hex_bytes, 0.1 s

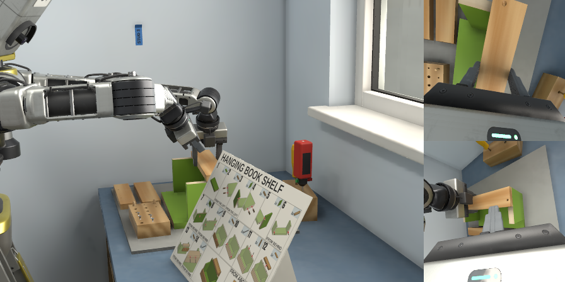R -43 373 1592, 42 70 57, 29 49 -82, 0. L -29 458 1770, -5 94 34, 98 -1 19, 59. Base. Camera 613, -1 22 98, 100 3 0

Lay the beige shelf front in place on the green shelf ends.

800800800800800800FFF8057FD8098068017EE8D1800800800
